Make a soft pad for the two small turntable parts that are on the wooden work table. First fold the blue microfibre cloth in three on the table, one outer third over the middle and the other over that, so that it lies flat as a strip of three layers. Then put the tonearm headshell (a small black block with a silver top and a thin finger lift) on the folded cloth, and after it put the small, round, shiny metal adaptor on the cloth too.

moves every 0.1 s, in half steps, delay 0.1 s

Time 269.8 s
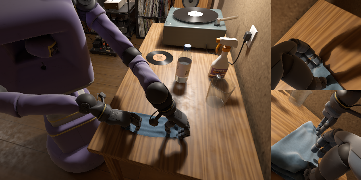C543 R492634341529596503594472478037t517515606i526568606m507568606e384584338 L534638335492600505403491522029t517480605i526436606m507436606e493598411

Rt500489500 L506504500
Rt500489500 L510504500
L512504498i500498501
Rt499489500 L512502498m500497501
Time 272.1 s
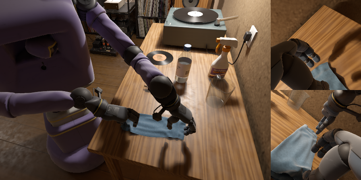C543 R490626340529596503594472478041t517512606i526568606m507568606e382582333 L536631334492600504403492523043t517489605i526431606m507431606e495596411

R494492502 L496488506500504498500t500507500i500493500m500493500
R486482504 L494474512498512496500
R476468506 L490454524494522492500
R470458509 L487440536492528490500
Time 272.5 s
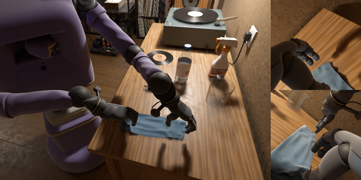C543 R487623341529596503594472478041t517512606i526568606m507568606e379581330 L536626337496600503405495532056t517495605i526424606m507424606e497597416

R464456507 L485448544494532492500
R458462505e471476464 L485466544498536494500
R454468503500504500500e469476465 L485480540498536498500
R450472503498508500500 L487486536500536500500
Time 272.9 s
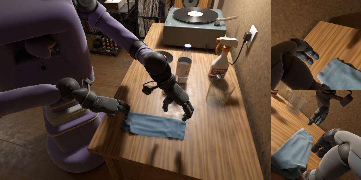C543 R479615342529596502593472477041t517512606i526568606m507568606e373577323 L533619346500600500416500555057t517496605i526424606m507424606e502599430

R448476503498512500500 L487488538500536500500e519490556
R446478501498512498500 L485490542500536500500
R446482501496512498500 L483492548500536500500
R446482499496510500500 L483492548500536500500
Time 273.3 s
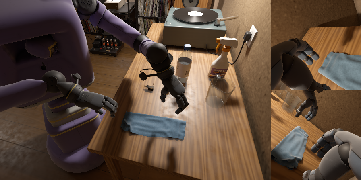C543 R468611342530595497591470470041t517512606i526568606m507568606e365577318 L530617355500600500434500575057t517496605i526424606m507424606e505596443

R446482499498510500500 L483490548500536500500
R446480499498510500500 L483490548500536500500
R446482499498510500500 L483492548500536500500
R446482499498510500500 L483492548500536500500
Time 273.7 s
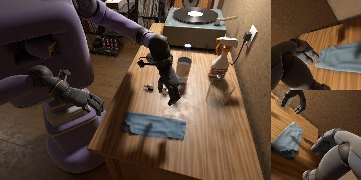C543 R457607341530595493588470464041t517512606i526568606m507568606e357577315 L527616365500600500457500590057t517496605i526424606m507424606e507592457

R446482499498512500500 L483492546500536500500
R446480499496512500500 L485494544500536500500
R446482499496510500500 L485496542500536500500
R446482499498510500500 L485498540500536500500e503468540
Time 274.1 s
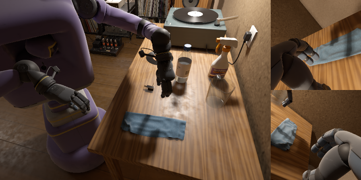C543 R446604341530595488585468457041t517512606i526568606m507568606e351577312 L524615374500600500482500598057t517496605i526424606m507424606e508586469

R446482499498510500500 L481502548500536500500
R446482501498510498500 L477508558500536500500
R446482501496510498500 L473516566500536500500
R446482499496510500500 L473522568500536500500
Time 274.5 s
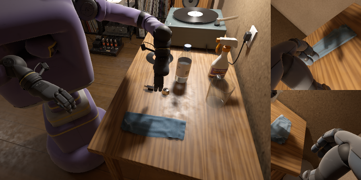C543 R434601340530594485581467451041t517512606i526568606m507568606e344576310 L520617386500600500509500600057t517496605i526424606m507424606e506580480

R446482499498510500500 L471528566500536500500
R446482499498512500500 L473530562500536500500
R454484499498510500500 L477524552500530498500
R468488499498506500500 L485516536500522498500
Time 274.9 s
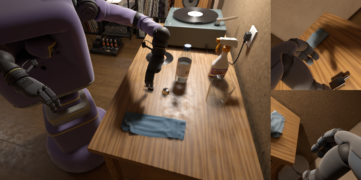C543 R424597340528594481577466446041t517512606i526568606m507568606e338575309 L514624399500600499533501594057t517496605i526424606m507424606e498585488

R482492500 L490508520502512500500
hold
hold
hold
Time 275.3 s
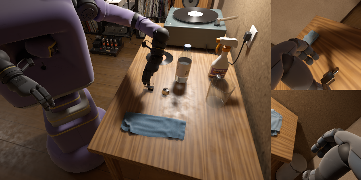C543 R422597340528594480576466445041t517512606i526568606m507568606e337575309 L513625402500600500538500592057t517496605i526424606m507424606e497585489

hold
hold
R500500500
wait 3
L496514502
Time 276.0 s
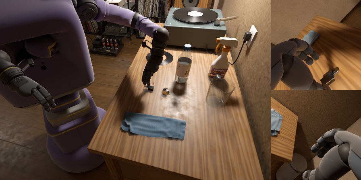C543 R422597339528594480576466445041t517512606i526568606m507568606e337575309 L513625402500600500538500592057t517496605i526424606m507424606e497585489

L494532502498498500500
L496546502
L496550502500498500500
L496538500
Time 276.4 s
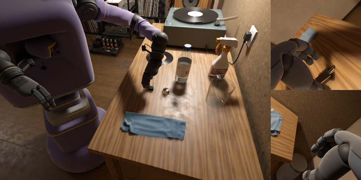C543 R422597340528594480576466445041t517512606i526568606m507568606e337575309 L513633402500600500537500593057t517496605i526424606m507424606e495589489

L498522500
L500508500
hold
hold
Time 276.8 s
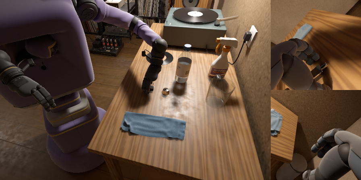C543 R422597340528594480576466445041t517512606i526568606m507568606e337575309 L513638402500600500537500593057t517496605i526424606m507424606e494590488

Lt500492500i500506500m500506500
Lt500486500i500512500m500512500
Lt500486500i500512500m500512500
Lt500489500i500512500m500512500
Lt500491500i500512500m500512500
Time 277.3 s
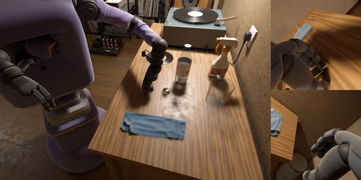C543 R422597340528594480576466445041t517512606i526568606m507568606e337575309 L513638402500600500537500593034t517484605i526435606m507435606e494590488

Lt500492500i500511500m500511500
Lt500491500i500504500m500504500
Lt500498500i500505500m500505500
Lt500502500i500501500m500500501
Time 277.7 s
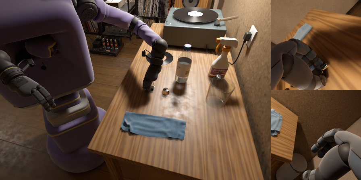C543 R422597340528594480576466445041t517512606i526568606m507568606e337575309 L513638402500600500537500593015t517475606i526445606m507445606e494590488

Lt500493497i500508497m500505498
Lt502481493i500513494m500507497
Lt503474490i500517491m500509496
Li500516492
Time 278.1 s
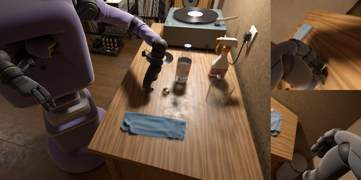C543 R422597340528594480576466445041t517512606i526568606m507568606e337575309 L513638402500600500537500593009t518473604i526448605m507448605e494590488

Lt501477491i500517492m500509497
hold
Lt500479491m500508497
Lt499481493i500514494m500507498
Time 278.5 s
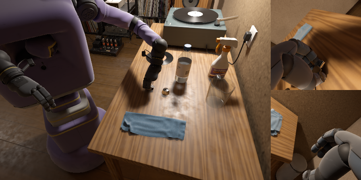C543 R422597339528594480576466445041t517512606i526568606m507568606e337575309 L513638402500600500537500593008t519472604i526449605m507449605e494590488

Lt499483494i500513494m500506498
Lt498485495i500511495m500505498
Lt498487495i500510495
Lt498489496i500509496m500504498
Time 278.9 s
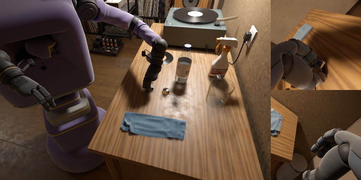C543 R422597340528594480576466445041t517512606i526568606m507568606e337575309 L513638402500600500537500593008t519473605i526449606m507449606e494590488

Lt498490497m500504499
Lt498489497
L498494502t498486496i500510496
L496478502
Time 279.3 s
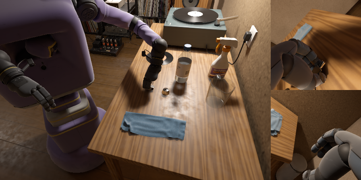C543 R422597339528594480576466445041t517512606i526568606m507568606e337575309 L513638402500600500537500593009t518473605i526449606m507449606e494590489

L496458498
L494438482t497488496
L491430464500498500500
L487448442500494500500t497490496i500509496
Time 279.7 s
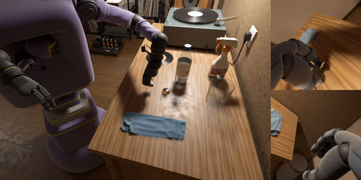C543 R422597340528594480576466445041t517512606i526568606m507568606e337575309 L512627398500600500537500593009t518473605i526448606m507448606e498586487

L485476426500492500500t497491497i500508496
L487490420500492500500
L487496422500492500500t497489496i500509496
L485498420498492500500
